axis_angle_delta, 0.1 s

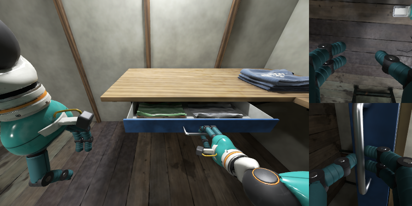R 497 -201 748, 93 3 -38, 38 0 93, 6, tips 0 -12 144, 12 11 145, -12 11 145. L 339 180 841, 10 -3 -99, -100 0 -10, 42, tips 0 30 146, 12 -29 147, -12 -29 147. Base. Head 0 30. Camera 199 0 1068, 87 0 -50, 0 -100 0

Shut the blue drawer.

right position: 0.8 0.1 0.1; rotation: 0.29 -0.72 0.63 0.1; gripper: 0.0; thumb: 0.0 2.0 -1.1; index: 0.0 -1.5 -0.7; middle: 0.0 -1.4 -0.7
left position: 0.0 0.0 0.0; thumb: 0.0 -0.1 0.0; index: 0.0 0.0 0.0; middle: 0.0 0.0 0.0
base: 0.0 0.0 0.0
head: 0.0 0.1
